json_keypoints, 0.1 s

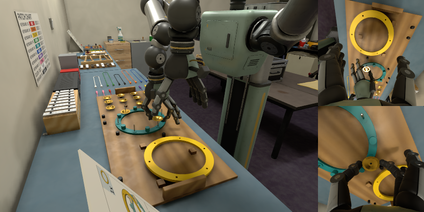R 493 104 883, -2 2 -100, -76 64 3, 40, tips 0 -30 145, 23 82 142, 0 28 147, -23 82 142. L 510 281 1013, 0 0 -100, 100 0 0, 126, tips 0 76 145, 23 -74 147, 0 -74 147, -23 -74 147. Base. Camera 769 685 1239, -39 -81 -43, -90 44 0
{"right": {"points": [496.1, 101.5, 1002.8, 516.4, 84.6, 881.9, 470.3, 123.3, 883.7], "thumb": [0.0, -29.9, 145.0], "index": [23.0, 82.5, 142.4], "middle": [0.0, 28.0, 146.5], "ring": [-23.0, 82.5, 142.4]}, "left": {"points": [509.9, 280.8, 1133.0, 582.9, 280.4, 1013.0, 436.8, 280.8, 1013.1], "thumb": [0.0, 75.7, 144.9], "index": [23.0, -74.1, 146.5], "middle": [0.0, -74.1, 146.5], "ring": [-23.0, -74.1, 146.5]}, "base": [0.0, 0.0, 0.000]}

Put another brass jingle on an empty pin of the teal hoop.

{"right": {"points": [494.3, 101.1, 1000.9, 508.9, 89.0, 880.3, 474.2, 118.2, 881.7], "thumb": [0.0, -25.4, 144.3], "index": [23.0, 82.3, 142.6], "middle": [0.0, 20.0, 145.0], "ring": [-23.0, 82.3, 142.6]}, "left": {"points": [510.1, 280.6, 1133.0, 583.0, 280.3, 1012.9, 436.9, 280.6, 1013.1]}}
